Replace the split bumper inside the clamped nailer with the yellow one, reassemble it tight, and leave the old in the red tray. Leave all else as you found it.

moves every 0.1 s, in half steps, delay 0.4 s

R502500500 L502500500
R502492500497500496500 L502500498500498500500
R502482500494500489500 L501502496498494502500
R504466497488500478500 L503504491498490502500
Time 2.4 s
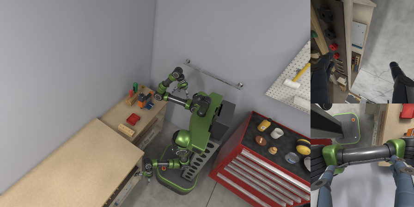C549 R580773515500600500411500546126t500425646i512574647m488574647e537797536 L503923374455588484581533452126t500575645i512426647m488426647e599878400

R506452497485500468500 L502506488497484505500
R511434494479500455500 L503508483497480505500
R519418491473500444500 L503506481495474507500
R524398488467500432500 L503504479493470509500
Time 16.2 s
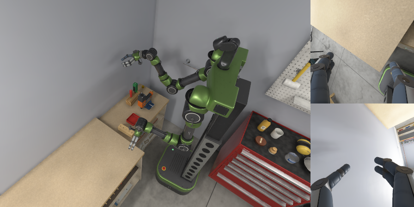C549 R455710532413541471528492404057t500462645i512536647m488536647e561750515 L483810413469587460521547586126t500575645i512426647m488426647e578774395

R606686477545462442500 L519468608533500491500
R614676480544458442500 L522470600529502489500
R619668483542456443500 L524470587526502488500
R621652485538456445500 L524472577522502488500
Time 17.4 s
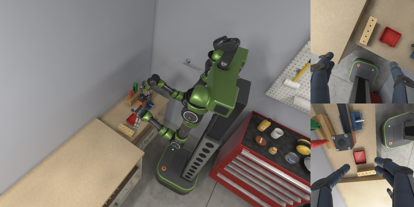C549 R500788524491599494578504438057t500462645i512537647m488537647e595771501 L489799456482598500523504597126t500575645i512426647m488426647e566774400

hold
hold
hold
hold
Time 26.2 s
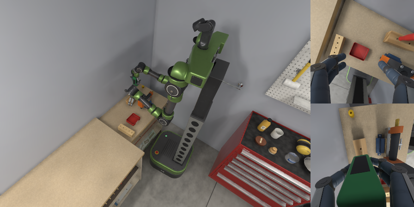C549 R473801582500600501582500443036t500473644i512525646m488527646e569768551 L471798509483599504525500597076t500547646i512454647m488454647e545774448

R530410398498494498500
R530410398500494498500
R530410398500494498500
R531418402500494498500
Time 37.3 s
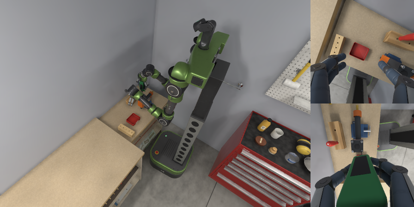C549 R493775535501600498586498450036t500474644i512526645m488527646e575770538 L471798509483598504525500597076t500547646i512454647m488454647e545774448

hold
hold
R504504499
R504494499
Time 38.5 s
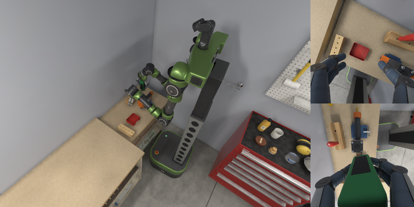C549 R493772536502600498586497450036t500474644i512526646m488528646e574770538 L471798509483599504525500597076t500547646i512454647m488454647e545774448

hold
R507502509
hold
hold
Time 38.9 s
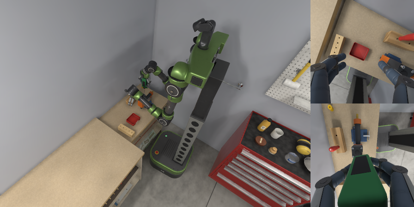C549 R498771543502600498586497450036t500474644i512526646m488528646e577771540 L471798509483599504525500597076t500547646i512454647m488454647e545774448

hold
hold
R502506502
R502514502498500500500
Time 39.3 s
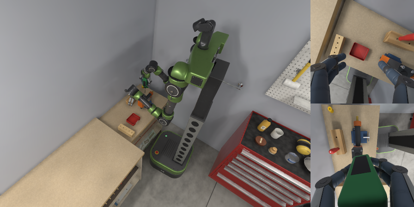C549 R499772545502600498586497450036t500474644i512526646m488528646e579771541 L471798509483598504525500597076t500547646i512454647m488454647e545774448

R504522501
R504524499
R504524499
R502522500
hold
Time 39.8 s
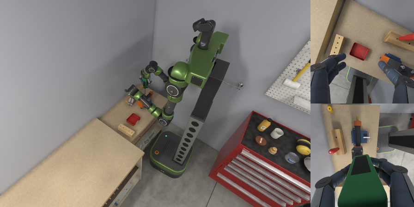C549 R499773545502600498586497450036t500474644i512526646m488528646e580772541 L471798509483599504525500597076t500547646i512454647m488454647e545774448

R502516500
hold
hold
hold
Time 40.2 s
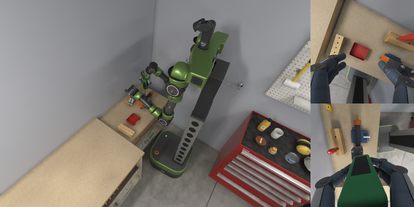C549 R499776545502600498586497450036t500474644i512526646m488528646e582772541 L471797509483598504525500597076t500547646i512454647m488454647e545774448

hold
hold
hold
R506514501
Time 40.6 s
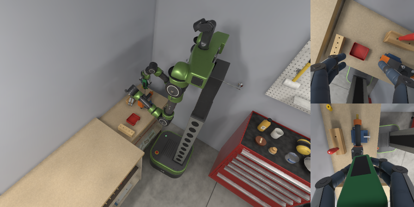C549 R499776545501600498586498450036t500474644i512526645m488528646e582772541 L471798509483598504525500597076t500547646i512454647m488454647e545774448

hold
hold
hold
R504516499
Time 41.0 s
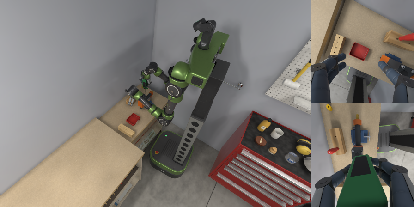C549 R499775545501600497586497450036t500474644i512526645m488527646e581772541 L471798509483598504525500597076t500547646i512454647m488454647e545774448

R504516499
hold
R504516501
R504516501
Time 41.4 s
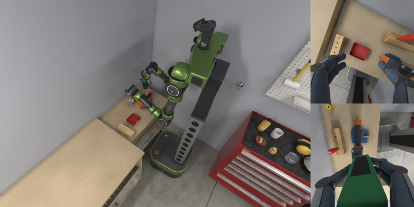C549 R499775545501600497586498450036t500474644i512526645m488527646e581772541 L471798509483598504525500597076t500547646i512454647m488454647e545774448

hold
hold
R504516501
hold
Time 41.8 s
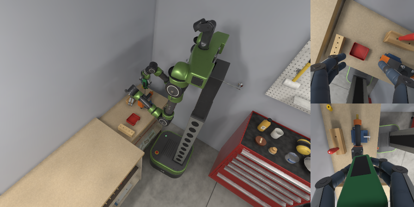C549 R499775545501600498586498450036t500474644i512526645m488528646e581772541 L471798509483598504525500597076t500547646i512454647m488454647e545774448

hold
hold
R504516499
hold
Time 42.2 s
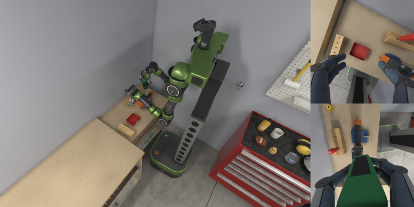C549 R499775545501600497586498450036t500474644i512526645m488527646e581772541 L471798509483598504525500597076t500547646i512454647m488454647e545774448

hold
hold
hold
hold
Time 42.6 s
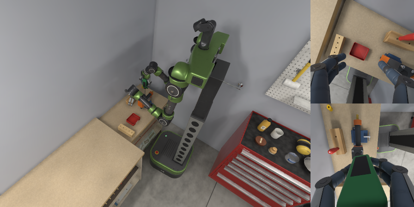C549 R499775545502600497586497450036t500474644i512526645m488527646e581772541 L471798509483598504525500597076t500547646i512454647m488454647e545774448

hold
hold
hold
R506504501
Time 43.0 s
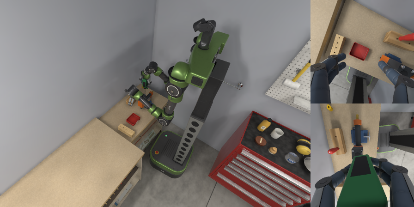C549 R499775545501600498586497450036t500474644i512526645m488527646e581772541 L471798509483598504525500597076t500547646i512454647m488454647e544774449

R506492501
R504484501
R502476502
R495472505
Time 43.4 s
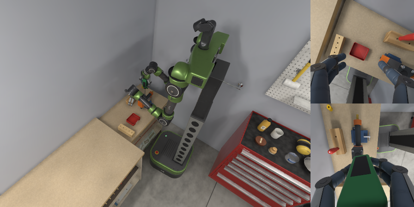C549 R499775545501600498586497450036t500474644i512526645m488527646e581772541 L471798509483598504525500597076t500547646i512454647m488454647e544774449

R484474513
R467484523
R453492534
R454502532
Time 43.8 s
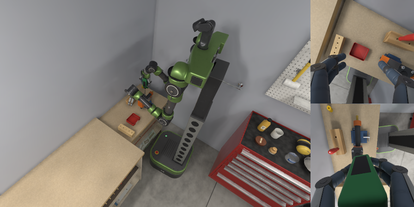C549 R499773545502600497586497450036t500474644i512526646m488528646e580772541 L471798509483599504525500597076t500547646i512454647m488454647e545774448

R468506525
R484506513
hold
hold
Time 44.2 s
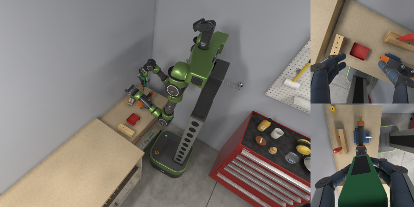C549 R494771549502600497587497450036t500474644i512526646m488528646e575770542 L471798509483598504525500597076t500547646i512454647m488454647e545774448

R502498500
hold
hold
hold
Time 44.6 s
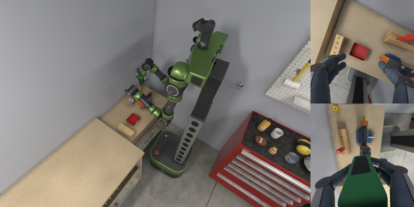C549 R490772551502600497587497450036t500474644i512526646m488528646e572769543 L471798509483599504525500597076t500547646i512454647m488454647e545774448

hold
R504504499
R502512502
R502518502
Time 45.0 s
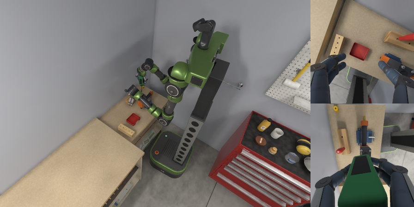C549 R490772551502600498586497450036t500474644i512526646m488528646e572769543 L471798509483599504525500597076t500547646i512454647m488454647e545774448

R502522502
R502522500
R504522499
R504516499
hold
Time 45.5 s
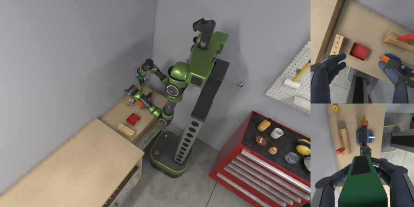C549 R490774551502600498586497450036t500474644i512526646m488528646e573770543 L471798509483598504525500597076t500547646i512454647m488454647e545774448

hold
hold
hold
R502514500
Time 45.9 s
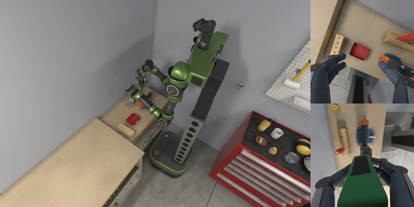C549 R490776551502600498586497450036t500474644i512526646m488528646e574770543 L471797509483598504525500597076t500547646i512454647m488454647e545774448

hold
R504514499
hold
R504514501
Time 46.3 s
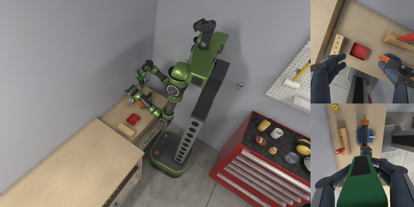C549 R490776551502600498586497450036t500474644i512526646m488528646e574770543 L471798509483598504525500597076t500547646i512454647m488454647e545774448

R504514501
hold
hold
R504514499
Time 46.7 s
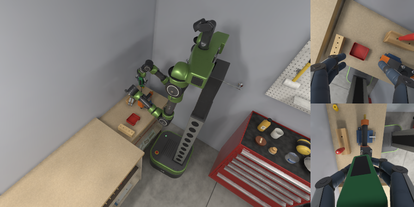C549 R490775551502600497586497450036t500474644i512526645m488528646e574770543 L471798509483598504525500597076t500547646i512454647m488454647e545774448

hold
R504514499
hold
hold
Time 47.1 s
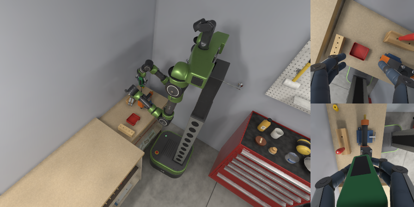C549 R490775551502600497586497450036t500474644i512526645m488528646e574770543 L471798509483598504525500597076t500547646i512454647m488454647e545774448

R504514501
hold
hold
hold
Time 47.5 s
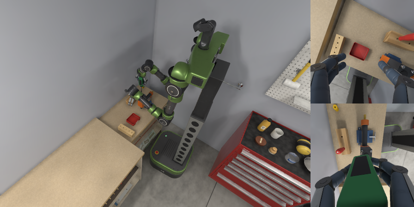C549 R490775551502600497586497450036t500474644i512526645m488528646e574770543 L471798509483598504525500597076t500547646i512454647m488454647e545774448

hold
hold
hold
hold
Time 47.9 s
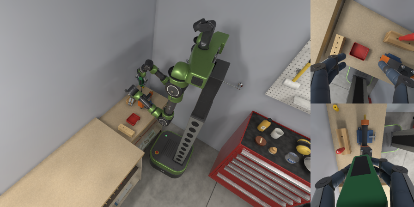C549 R490775551502600497586497450036t500474644i512526645m488527646e573770543 L471798509483598504525500597076t500547646i512454647m488454647e545774448

hold
hold
hold
hold
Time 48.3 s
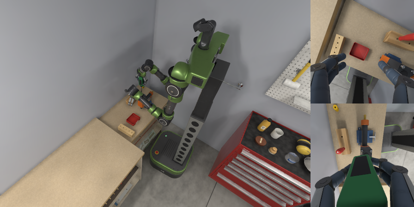C549 R490775551502600497586497450036t500474644i512526645m488528646e573770543 L471798509483598504525500597076t500547646i512454647m488454647e545774448

hold
hold
hold
hold
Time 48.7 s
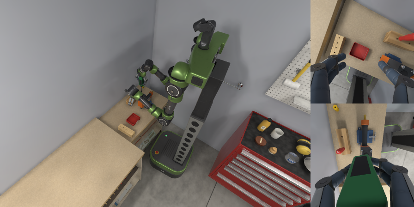C549 R490775551502600497586497450036t500474644i512526645m488528646e573770543 L471798509483598504525500597076t500547646i512454647m488454647e545774448

hold
hold
hold
hold
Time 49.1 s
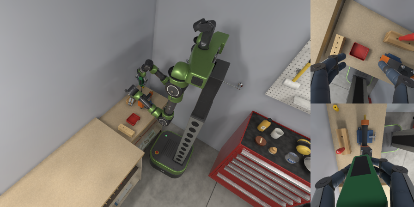C549 R490775551502600497586497450036t500474644i512526645m488528646e573770543 L471798509483598504525500597076t500547646i512454647m488454647e545774448

hold
hold
R504502499
R504492499
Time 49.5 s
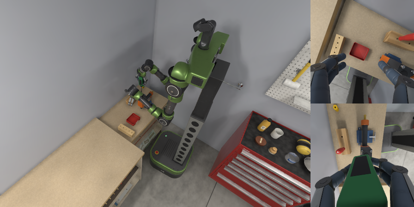C549 R490775551502600497586497450036t500474644i512526645m488528646e573770543 L471798509483598504525500597076t500547646i512454647m488454647e545774448

R504482499
R504474499
R504466499
R504464501
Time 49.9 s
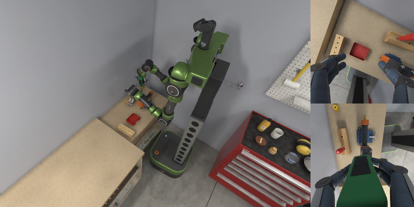C549 R490775551502600497586497450036t500474644i512526645m488528646e573770543 L471798509483598504525500597076t500547646i512454647m488454647e545774448

R496470513
R485484531500502502500
R472522555500504500500
R463560573500506500500
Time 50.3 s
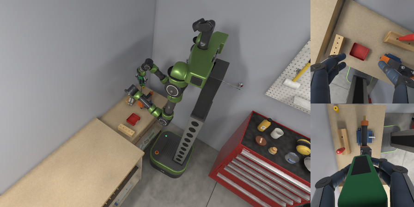C549 R490772551502600497586497450036t500474644i512526646m488528646e572769543 L471798509483599504525500597076t500547646i512454647m488454647e545774448

R457588586500506500500
R454602590500506502500
R454606592500506502500
R454608592500508502500
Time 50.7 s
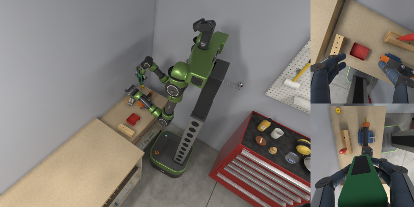C549 R488769555502600498586497449036t500474644i512526646m488528646e569768544 L471798509483598504525500597076t500547646i512454647m488454647e545774448

R454608592
R455606586500506502500
R466600568500506502500
R479588546
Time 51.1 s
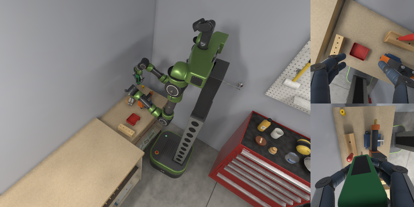C549 R480784569502600497584496447036t500474644i512526646m488528646e570768548 L471798509483598504525500597076t500547646i512454647m488454647e545774448

R490566526
R496542511
R500522502
R502510500
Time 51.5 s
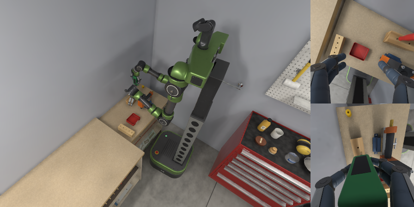C549 R473801582502600497582496444036t500474644i512526646m488528646e567767552 L471798509483598504525500597076t500547646i512454647m488454647e545774448

hold
hold
hold
hold
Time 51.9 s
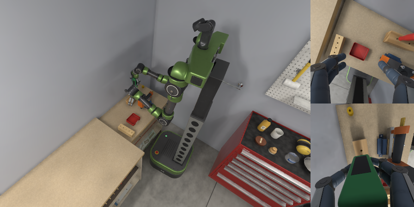C549 R471810586502600497582497443036t500474644i512526646m488528646e567767553 L471798509483598504525500597076t500547646i512454647m488454647e545774448

R502504498502500500500
R502510498
R502516498
R502520498
R502524500
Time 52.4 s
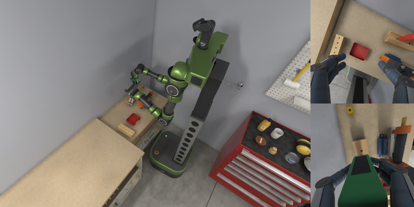C549 R471811586502600497582497443036t500474644i512526646m488528646e567767553 L471798509483599504525500597076t500547646i512454647m488454647e545774448

R502528500
R502536500
R502542500
R502548498
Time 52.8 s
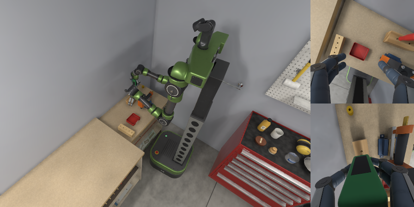C549 R471814586502600498582497443036t500474644i512526646m488528646e568767552 L471798509483598504525500597076t500547646i512454647m488454647e545774448

R502550498
R502548498
R504544499
R502532500
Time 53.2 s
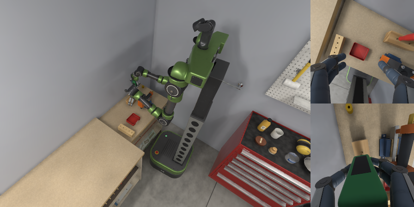C549 R471819586502600498582497443036t500474644i512526646m488528646e568767552 L471798509483598504525500597076t500547646i512454647m488454647e545774448

R502524500t500519494i500484496m500483496
Rt500506499i500494499m500494499
Rt500499500i500501500m500501500
Rt500498500i500502500m500502500
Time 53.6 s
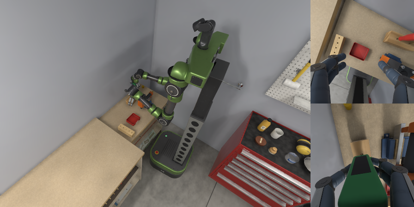C549 R471828585502600498582497443036t500474644i512526646m488528646e568767552 L471798509483598504525500597076t500547646i512454647m488454647e545774448

Rt500497500i500503500m500503500
Rt500496500i500504500m500504500
Rt500494501i500506500m500505500
Rt500494501
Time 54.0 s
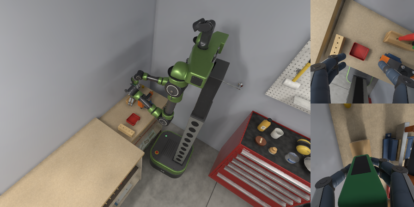C549 R471831586502600498582497443038t500473644i512527646m488528647e568767552 L471798509483598504525500597076t500547646i512454647m488454647e545774448

hold
Ri500502500
hold
hold
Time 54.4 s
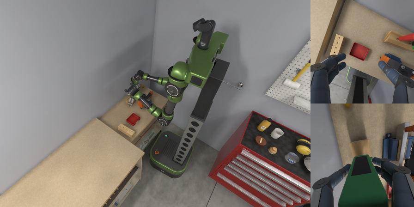C549 R471831585502600498582497443049t500467645i512532646m488534647e568767552 L471798509483599504525500597076t500547646i512454647m488454647e545774448

R502488500t500498500i500502500m500502500 L513498518500506498500
R502472500 L526496538497512494500
R502444500 L543494566496520490500
R502418500 L555492589494526489500
R502398500 L563490605494530487500
R502390500 L571490614494534485500
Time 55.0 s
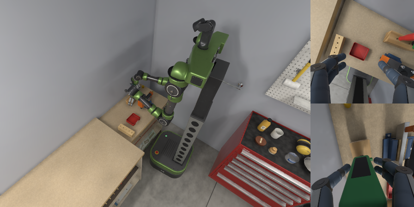C549 R471831585502600498582497443054t500464645i512535646m488535647e568767552 L471798510483599504526500597076t500547646i512454647m488454647e545774448

R502400500 L571490616494534485500
R504416499t500504500i500496500m500496500 L570494610494534485500
R507440509500506500500t500505500i500495500m500495500 L557510588496526486500
R511458520502512500500t500505500m500495500 L542528562496518490500
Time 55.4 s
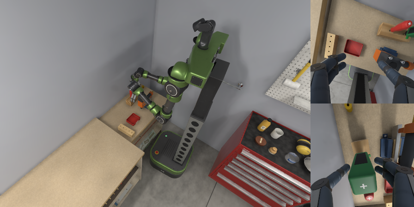C549 R471820586502600498582498443057t500462645i512536646m488537647e568767552 L478797522489599503538501593076t500547646i512454647m488454647e540774453

R517468534502520502500i500498500m500498500 L524536535499510494500
R522470539504524501500t500509498i500493499m500493499 L513530516
R522474539504524501500t500503500i500498500m500497500 L505520503
R519478531502520502500t500499500m500499500
